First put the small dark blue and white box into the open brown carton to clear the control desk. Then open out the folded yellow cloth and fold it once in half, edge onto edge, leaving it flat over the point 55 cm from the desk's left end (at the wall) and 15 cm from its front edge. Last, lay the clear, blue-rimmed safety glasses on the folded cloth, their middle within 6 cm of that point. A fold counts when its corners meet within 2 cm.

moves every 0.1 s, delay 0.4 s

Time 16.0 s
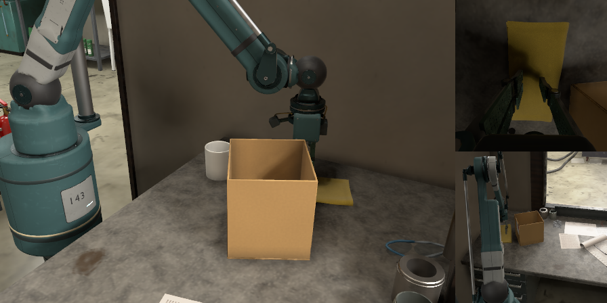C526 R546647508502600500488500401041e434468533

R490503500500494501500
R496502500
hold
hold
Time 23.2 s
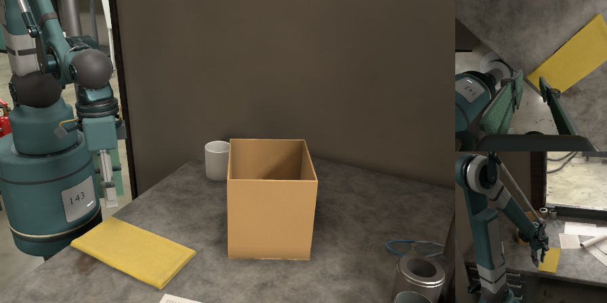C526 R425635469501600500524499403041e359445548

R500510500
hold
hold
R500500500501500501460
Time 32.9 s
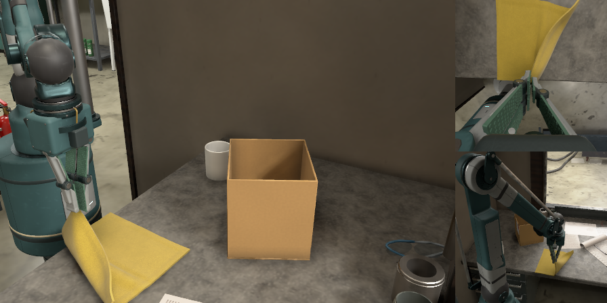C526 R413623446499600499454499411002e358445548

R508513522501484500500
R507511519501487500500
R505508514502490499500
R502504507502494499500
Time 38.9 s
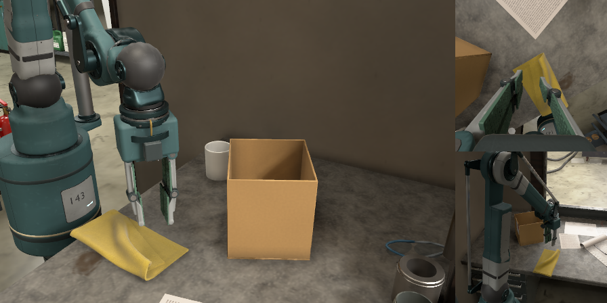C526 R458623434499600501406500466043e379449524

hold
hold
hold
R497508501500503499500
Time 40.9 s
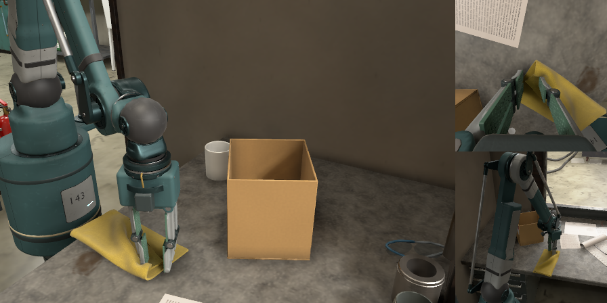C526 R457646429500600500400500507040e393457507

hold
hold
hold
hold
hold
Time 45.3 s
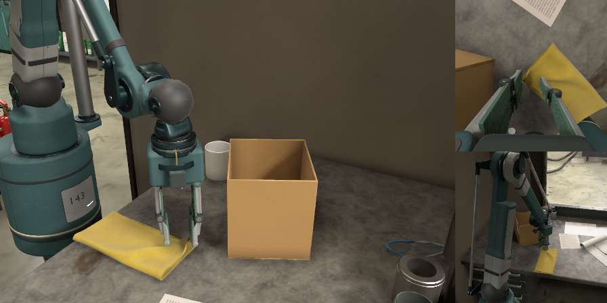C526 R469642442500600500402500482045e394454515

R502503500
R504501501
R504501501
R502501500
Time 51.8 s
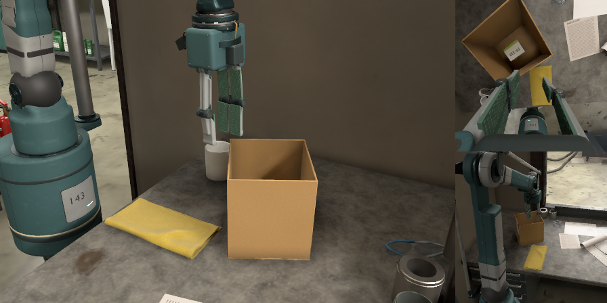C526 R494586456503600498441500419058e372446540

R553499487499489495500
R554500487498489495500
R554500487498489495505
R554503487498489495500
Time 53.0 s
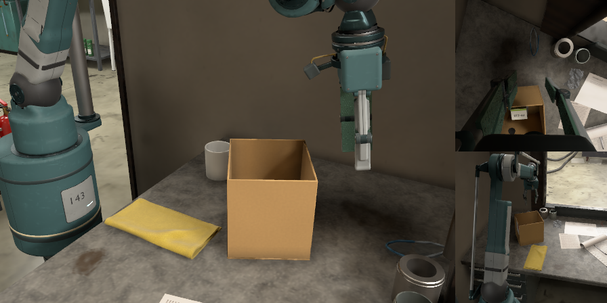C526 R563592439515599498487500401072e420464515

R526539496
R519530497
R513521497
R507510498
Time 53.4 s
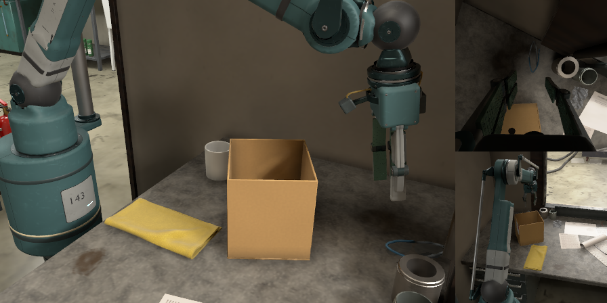C526 R580608436516599499489501401072e437476508

hold
R499499501
hold
R500501500
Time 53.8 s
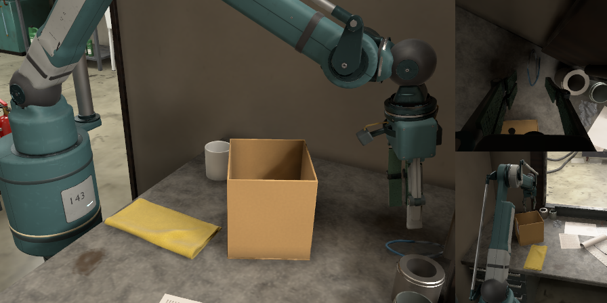C526 R589622434517599498489500401072e446485504

R503509498
R505518497500501500500
R507525496500502500500
R508526496500503500500
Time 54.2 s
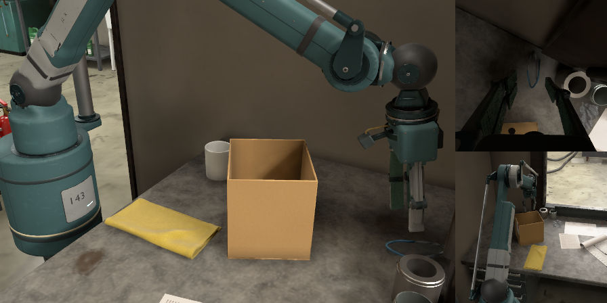C526 R590623434517599498489500401072e447486504

R507525496
R505521498
R503518499
R503519500
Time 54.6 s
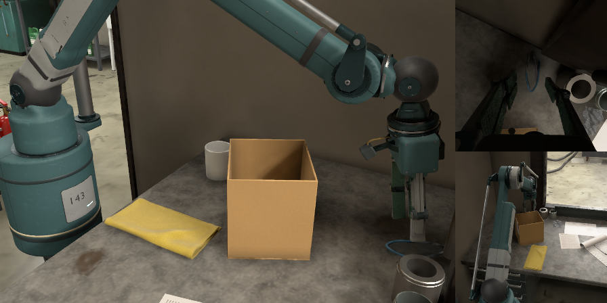C526 R592630433517598498487500401072e450489502

R503518500
R503515500
R502508499
hold
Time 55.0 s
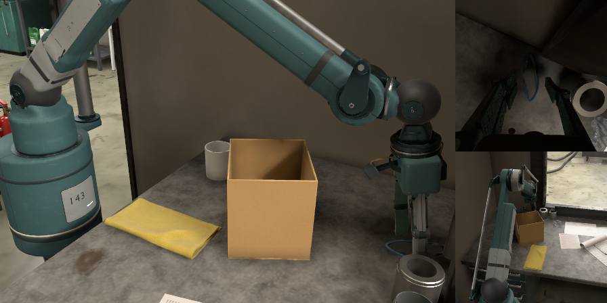C526 R594640432517598498485500401072e455495499

hold
R500500500500500500462
hold
hold
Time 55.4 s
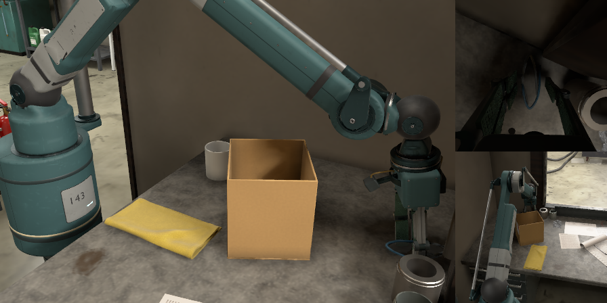C526 R595646432517598498486500401072e457498498

hold
hold
hold
hold
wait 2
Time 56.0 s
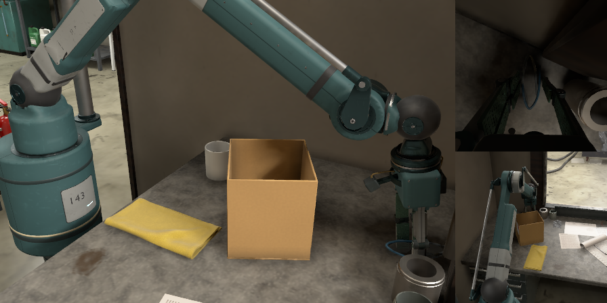C526 R595646432517598498486500401047e457498498

hold
R498492501
R497483501
R495473501
R494468500
R493464501
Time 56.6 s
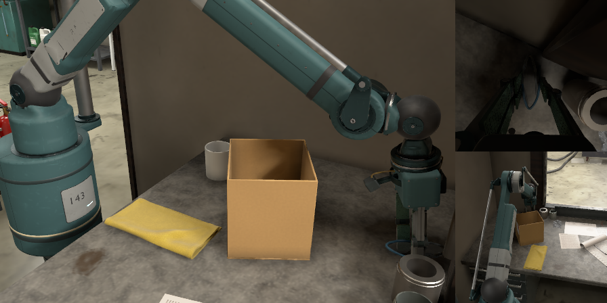C526 R595646432517598498486500401044e457498498

R495467501
R496475501
R497482500
R498491500
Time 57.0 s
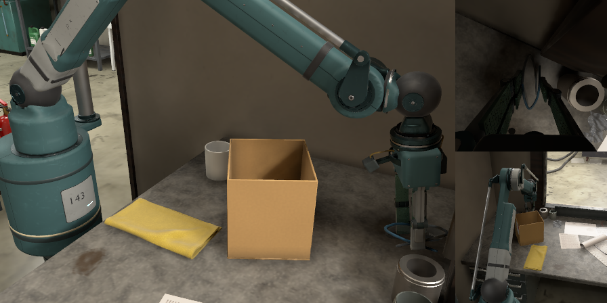C526 R593633432517599498486500401044e453493500

hold
hold
hold
R497490500
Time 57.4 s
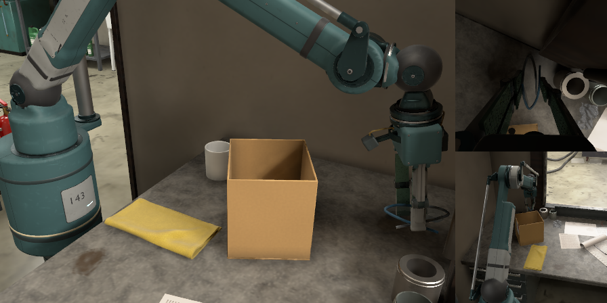C526 R591623432517599498486500401044e448487503

R492478502
R487464503
R483457504
R477453505
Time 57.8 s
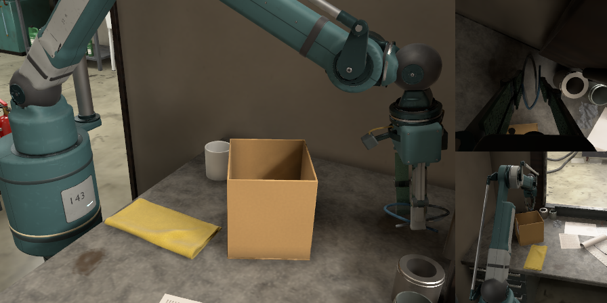C526 R591622432517598498486500401044e448487503

R472456507
R466460509500501500500
R461466510500502500500
R455473511500503501500
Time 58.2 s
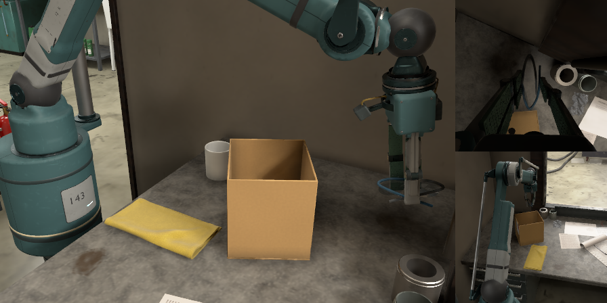C526 R585606434517598498486500401044e440479506

R451481512500505501500
R449489512501506501500
R448494512501505502500
R447498513501505502500
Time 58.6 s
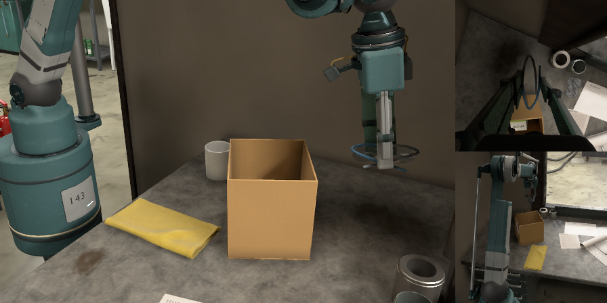C526 R569589438518598497483500401044e424467513

R447500513501505502500
R447501513500505502500
R447500513501505502500
R446500513501505502500
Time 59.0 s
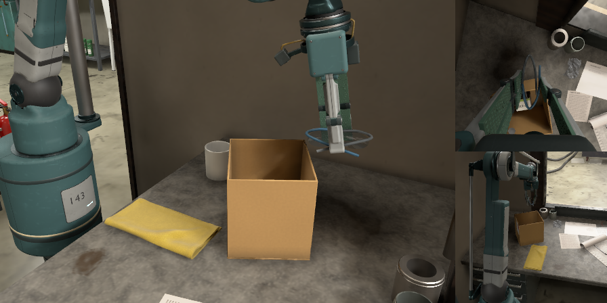C526 R546584443519598495476500403044e405456522

R446501512501504502500
R446501513500504502500
R446501512500505502500
R447500513501505502500
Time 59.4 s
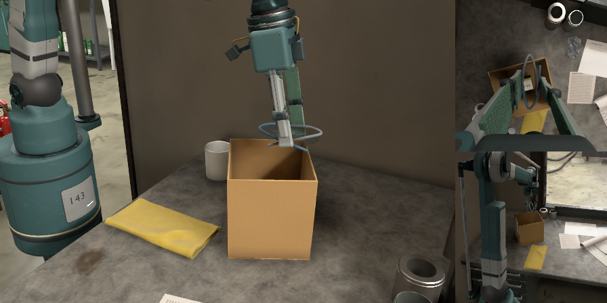C526 R523584449519598494468500405044e387449532

R447500512501505503500
R447501512500505503500
R447504513500505502500
R448510513500506502500
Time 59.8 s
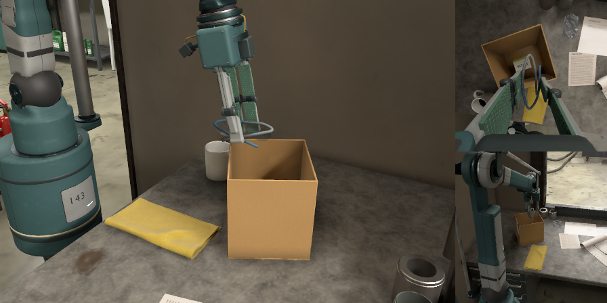C526 R499584455518598493462500408044e368446543

R451518512500506502500
R459527510500504502500
R467534508501503502500
R477541505
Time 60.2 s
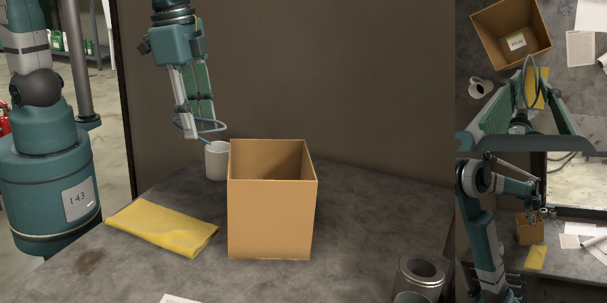C526 R476585461517598492455501411044e351445555

R485545504
R493546502500500502500
R496547501
R498547501
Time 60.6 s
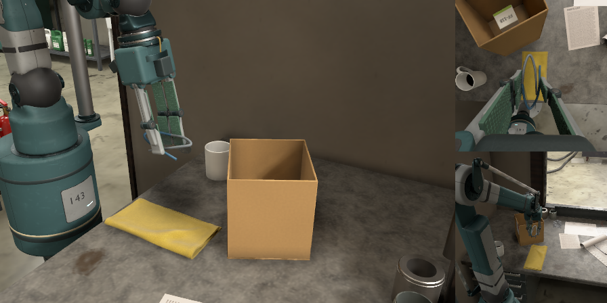C526 R459598465517598491449501414044e343446563

R498545501
R498541501
R498537501
R500528501
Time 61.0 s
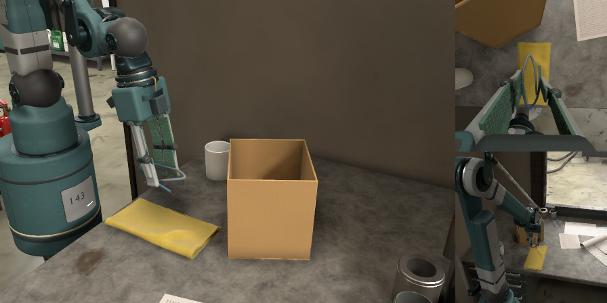C526 R456620466516598491449500414044e353445553

R501518499
R502514499
R502512499
R501507499
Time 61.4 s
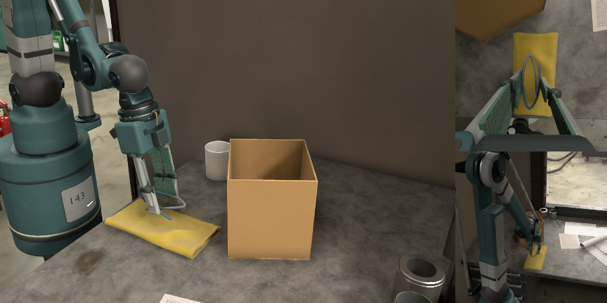C526 R455638466516598490449500414044e370446539

hold
R501500500
hold
hold
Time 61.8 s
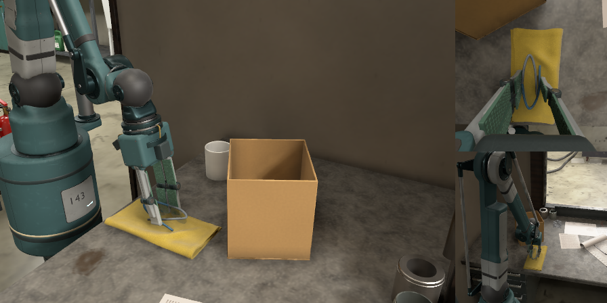C526 R456644466515598491449500414044e378448532

hold
R500500500500500500522
hold
hold
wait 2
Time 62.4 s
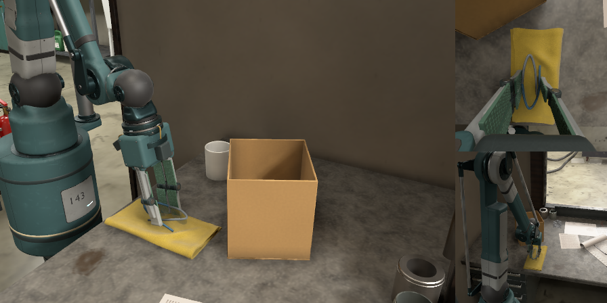C526 R456644466515598491449500414044e379448531

hold
hold
hold
R498491501
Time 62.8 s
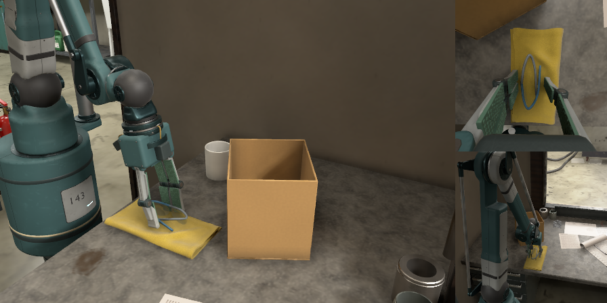C526 R456644466515598491449500414066e379448531

R497480502
R494468503
R494460503
R492454505
R493453505
R492455505
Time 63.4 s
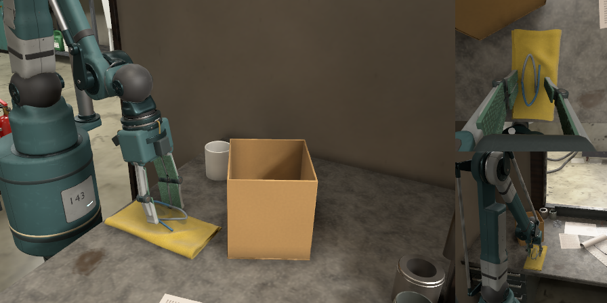C526 R455640467515599491449500414066e374447535

R493460504
R495469503
R497479502
R498490500
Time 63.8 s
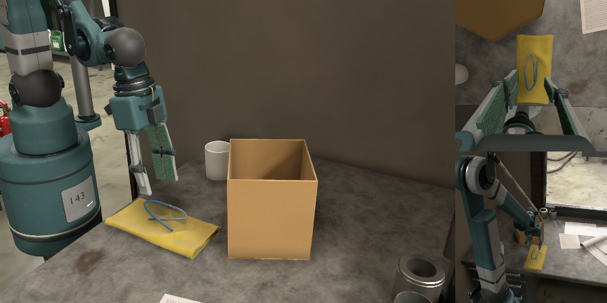C526 R453620468514599492449500414066e354445553

hold
hold
hold
hold
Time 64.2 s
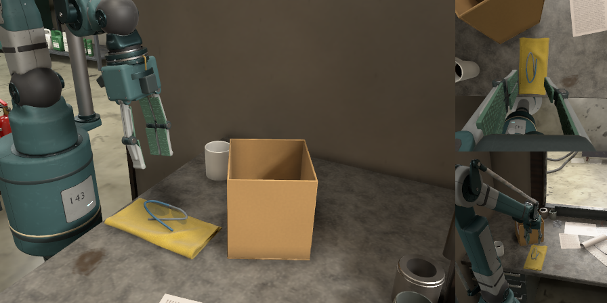C526 R450605470514599492449500414066e341446565

hold
hold
hold
hold
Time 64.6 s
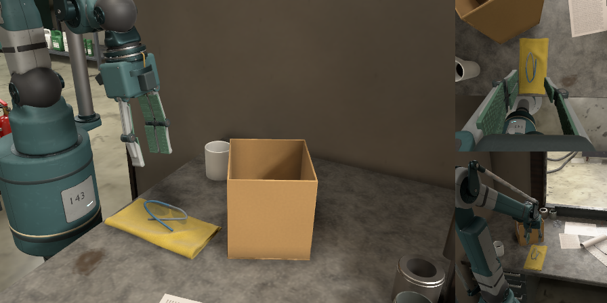C526 R450605470515599491449500414066e340446566

hold
hold
hold
hold
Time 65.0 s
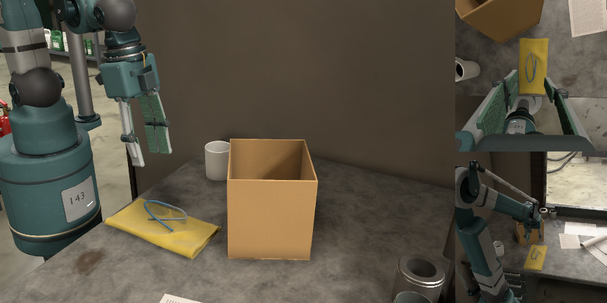C526 R450605470515598491449500414066e340446566

hold
hold
hold
hold
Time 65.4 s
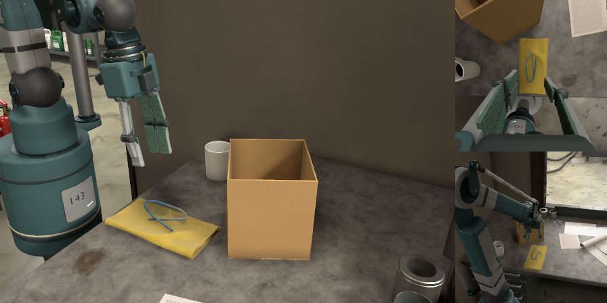C526 R450605470515598491449500414066e340446566

done
